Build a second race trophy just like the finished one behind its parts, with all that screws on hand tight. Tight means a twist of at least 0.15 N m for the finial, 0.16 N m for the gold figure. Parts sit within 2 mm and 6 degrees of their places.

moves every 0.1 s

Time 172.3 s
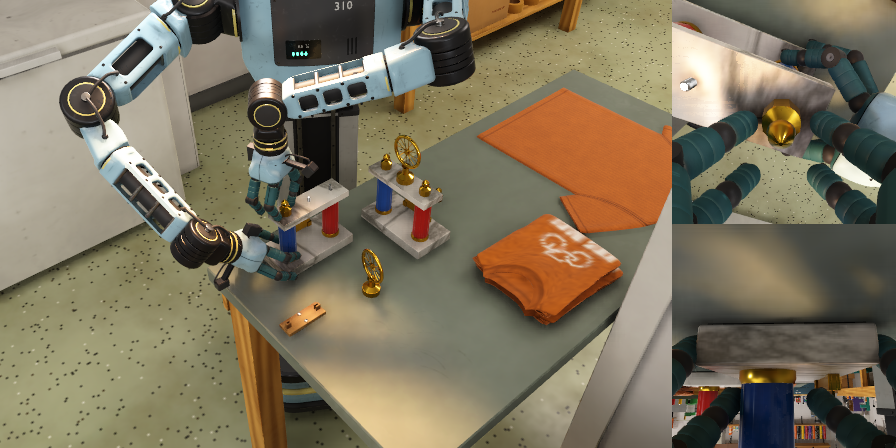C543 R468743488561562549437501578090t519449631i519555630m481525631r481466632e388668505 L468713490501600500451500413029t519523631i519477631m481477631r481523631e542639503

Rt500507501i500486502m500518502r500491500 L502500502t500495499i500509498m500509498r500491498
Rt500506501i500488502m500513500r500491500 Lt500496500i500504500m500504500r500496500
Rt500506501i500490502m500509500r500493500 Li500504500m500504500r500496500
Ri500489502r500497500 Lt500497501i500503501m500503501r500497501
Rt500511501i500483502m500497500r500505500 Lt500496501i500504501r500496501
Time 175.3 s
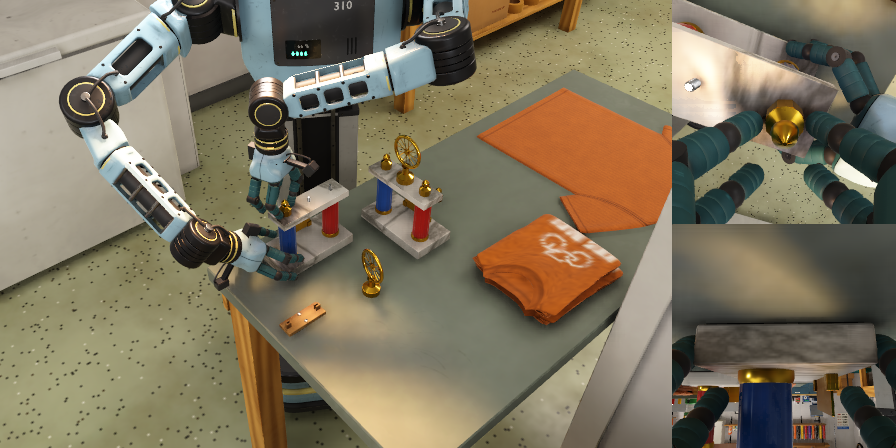C543 R468743488561562549437501577091t519447630i519555631m481544632r481457632e388668505 L468713490501600500451500413024t519520631i519480631m481479631r481521631e542639503

Rt500525500i500462498m500474497r500526497
Rt500522500i500467499m500483498r500517498
Rt500515501i500477501m500501500r500501500 Lt500496500i500504500m500504500r500495500
Rt500510501i500482501m500514501r500495500
Rt500508501i500485502m500517501r500492500 Lt500496500i500504500m500504500
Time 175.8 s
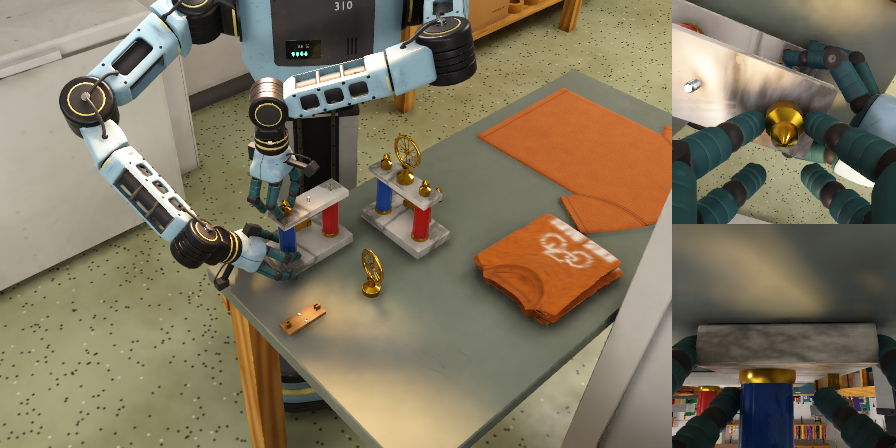C543 R468743488561562549437501578090t519448630i519555630m481530631r481465632e388668505 L468713490501600500451500413019t519518631i519482631m481482631r481518631e542639503

Rt499507501i500487502m500514501r500492500 Lt500501500i500501500m500504500r500495500
Rt499506501i501489502m500510500r500493500 Li500499500m500504500
Rt500506501i501490502m500507500r500494500 Lm500504500r500495500
Rt500507501i500489502m500503500r500498500 Lm500504500r500495500
Rt500511501i500482501m500495500r500506500 Lm500504500
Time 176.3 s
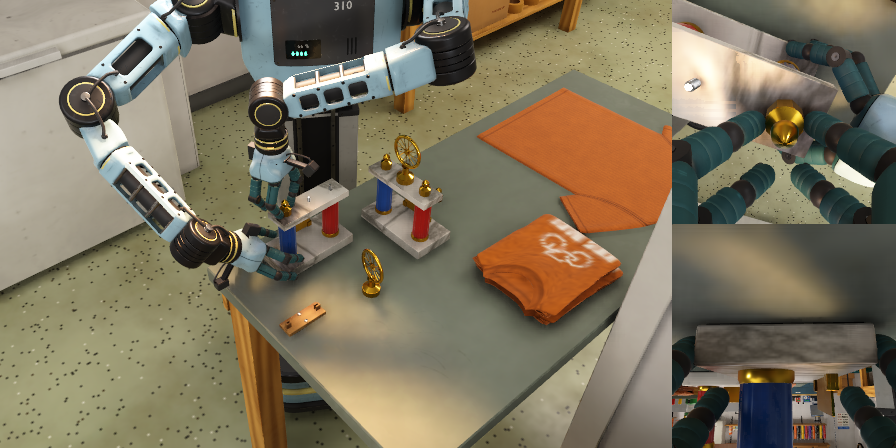C543 R468743488561562549437501578092t519447631i519555631m481545632r481456632e388668505 L468713490501600500451500413021t519519631i519482631m481487631r481511631e542639503

Rt500517500i500472500m500484499r500516499 Lm500504500r500495500
Rt500525500i500461498m500473497r500526497 Lm500504500r500495500
Rt500522500i500467499m500483498r500517498 Lm500504500r500495500
Rt500516501i500474501m500499500r500504500 Lm500504500
Rt500512501i500479501m500512501r500497500 Lm500504500
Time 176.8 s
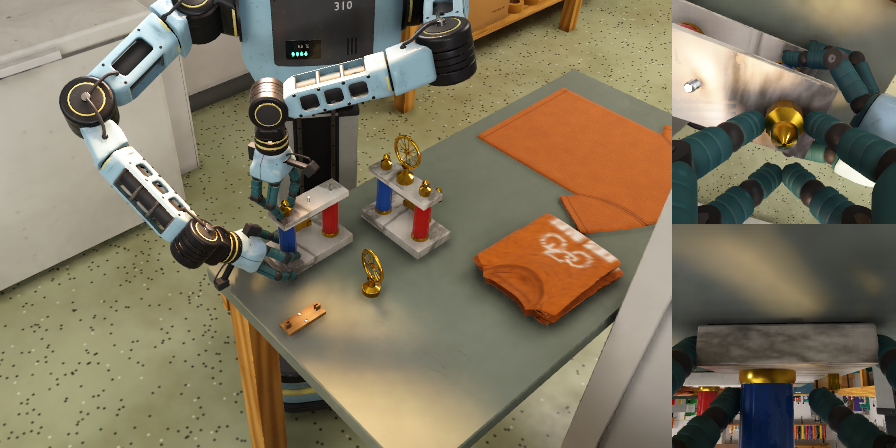C543 R468743488561562549437500578090t519449630i519555630m481524630r481466632e388668505 L468713490501600500451500413021t519519631i519481631m481492631r481506631e542639503

Rt500509501i500483502m500516502r500493500 Lt500492497i500513495m500512494r500488493
Rt500508501i500486502m500514501r500492500 Lt500496500i500505500m500504500r500498500
Rt500507501i500488502m500511500r500493500 Lt500499500i500503499m500504498r500495498
Rt500506501i500490502m500508500r500494500 L501499501t500491496i500515494m500517491r500483491
Rt500505501i500491502m500507500r500494500 Lt500481491i500529484m500530480r500470480
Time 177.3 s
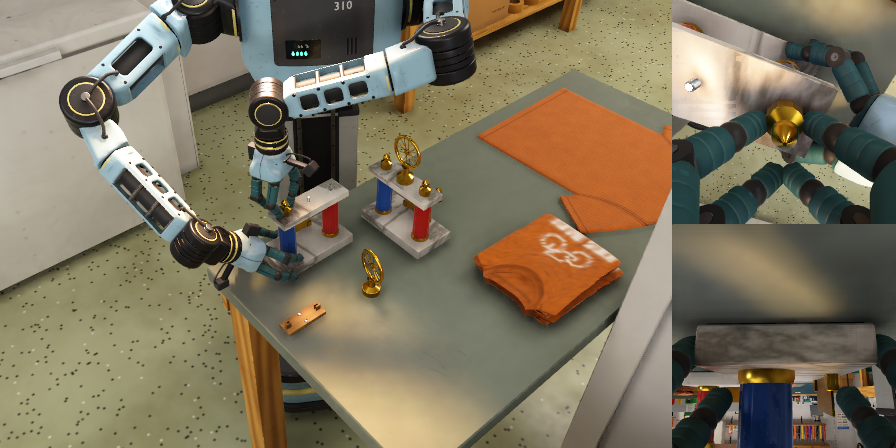C543 R468743488561562549437501578092t519447630i519555630m481543632r481458632e388668505 L468713490501600500451500413017t519517631i519484631m481494631r481505631e542639503

Rt500508501i500486502m500500499r500501500 Lt500475486i500538475m500537470r500463469
Rt500513501i500479501m500491500r500509500 Li500537476r500463470
Rt500521500i500467499m500478498r500522498
Rt500526499i500460497m500473496r500527496 Lt500476488
Rt500521500i500468499m500487498r500513498 Li500537476
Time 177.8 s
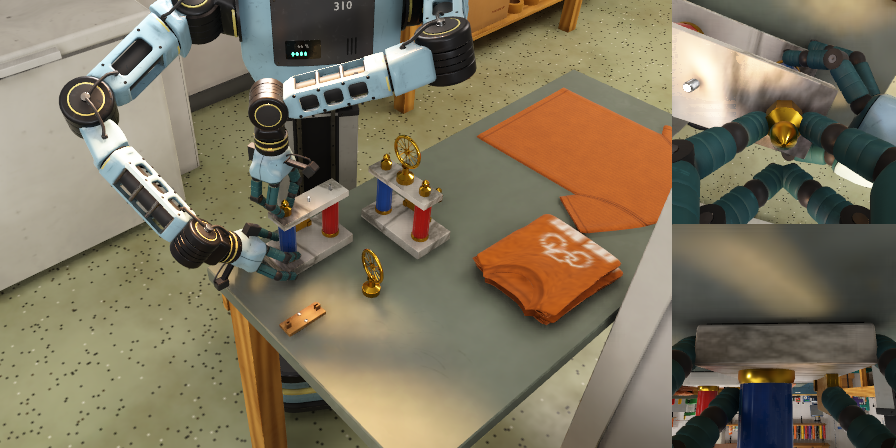C543 R468743488561562549437501578090t519449630i519555630m481528631r481466632e388668505 L468713490501600500451500413014t519515629i519485630m481495630r481504631e542639503

Rt500515501i500475501m500504501r500502500
Rt500511501i500480501m500515502r500496500
Rt500509501i500483502m500516502r500493500
Rt500508501i500486502m500514501r500492500
Rt500506501i500489501m500511500r500493500
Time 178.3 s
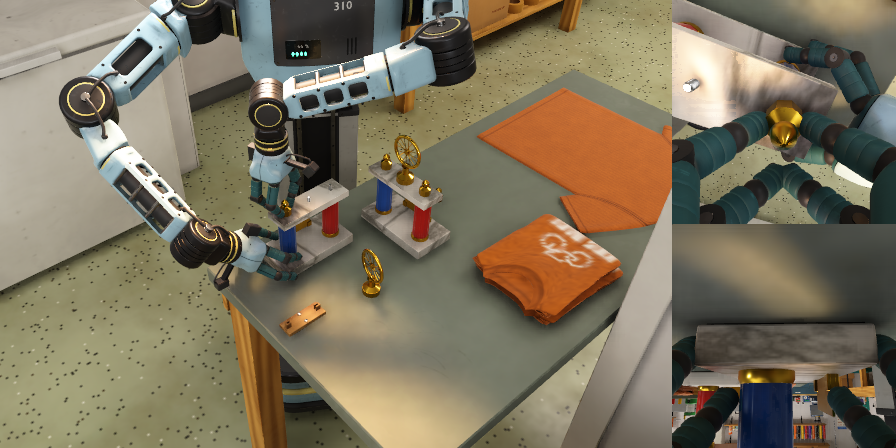C543 R468743488561562549437501578091t519448630i519555630m481538632r481461632e388668505 L468713490501600500451500413014t519515629i519485630m481495630r481504631e542639503

Rt500506501i500490502m500508500r500494500
Rt500505501i500491502m500506500r500495500
Rt500509501i500486502m500499500r500501500
Rt500513501i500479501m500491500r500509500
Rt500520501i500469500m500480499r500520499 L501497502
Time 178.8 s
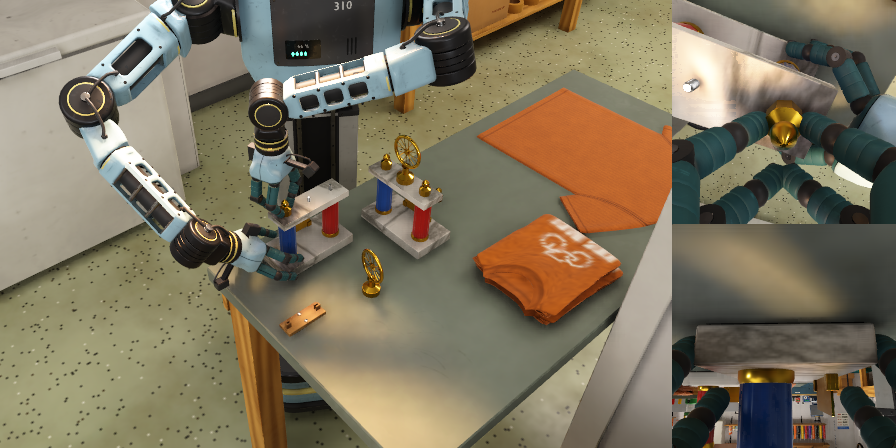C543 R468743488561562549437501578091t519447630i519555631m481543632r481458632e388668505 L468713490501600500451500413014t519515629i519485630m481495630r481504631e542639503

Rt500525500i500462498m500475497r500524497
Rt500520501i500470500m500488499r500511499
Rt500515501i500476501m500503500r500501500
Rt500511501i500481502m500514502r500495500
Rt500509501i500484502m500516501r500493500
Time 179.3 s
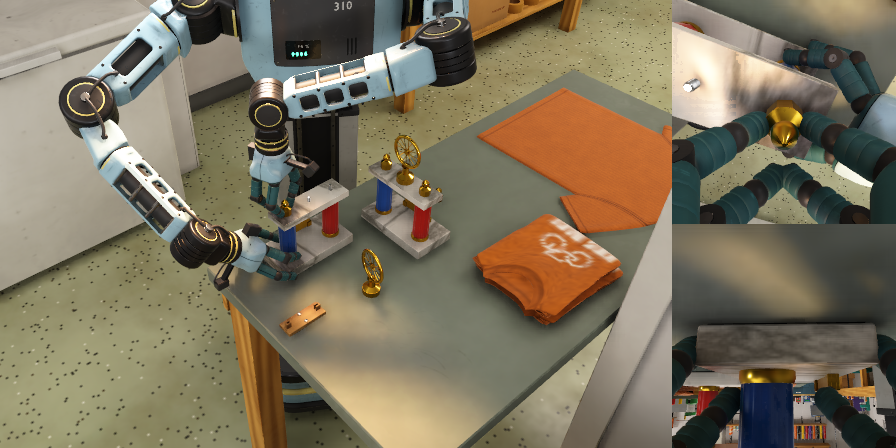C543 R468743488561562549437501578090t519448631i519555630m481527631r481466632e388668505 L468713490500600500451500413014t519515629i519485630m481495630r481504631e542639503

Rt500507501i500488502m500514501r500491500
Rt500506501i500490502m500511500r500492500 L502498502499502500500
Rt500505500i500491501m500508499r500494499 L502498502499506500500
Rt500508501i500486502m500501500r500501500 L503498503499510500500
Rt500514501i500477501m500490500r500510500 L503498503500513500500
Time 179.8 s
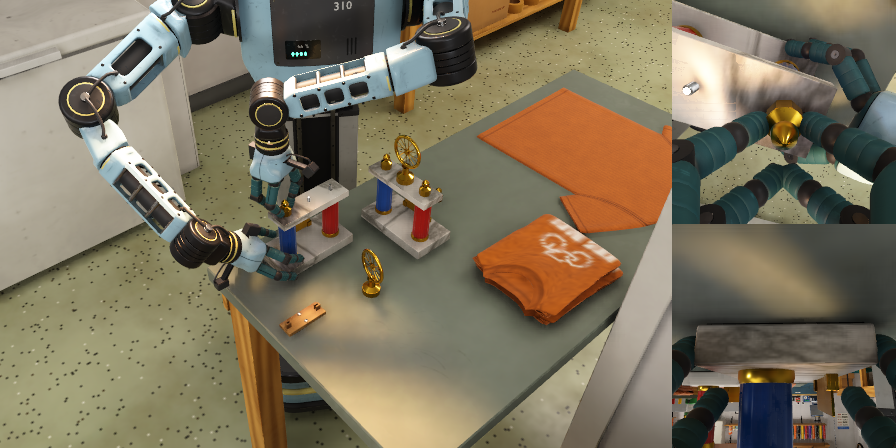C543 R468743488561562549437501578092t519447630i519555630m481545632r481456632e388668505 L468713490500600500447500415014t519515630i519485630m481495630r481504631e543639503

Rt500521500i500467499m500478498r500521498 L503498504500515500500
Rt500523500i499465499m500478498r500521498 L503498503500515500500
Rt500518501i499472500m500492499r500508499 L503498503499514500500
Rt500513501i499478501m500506501r500499500 L503498503499512499500
Rt500510501i499482501m500513501r500495500
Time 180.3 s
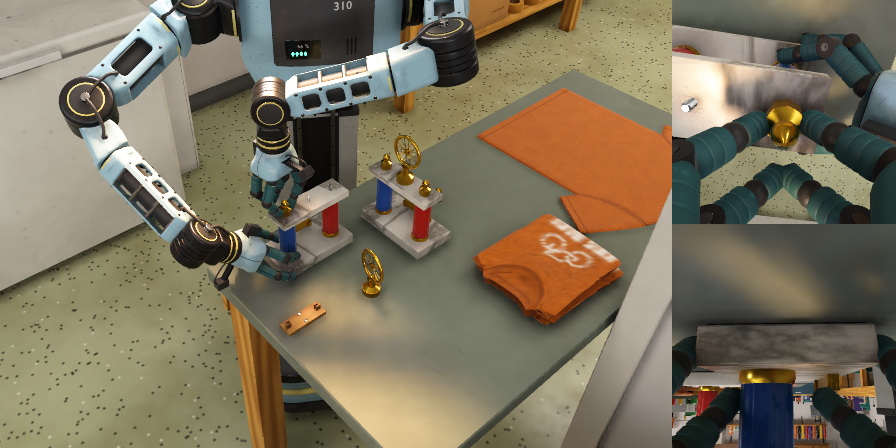C543 R468743488561562549437500578090t519448630i519555630m481528631r481466632e388668505 L469713491500600500432500427014t520516630i519485630m481495630r481504631e543639503

Rt500508501i499485502m500514501r500493500
Rt500507501i499488502m500512500r500492500 L502498501500502500500
Rt500506501i499490502m500509500r500493500
Ri499491501m500507499r500494500
Ri499489501m500503500r500498500
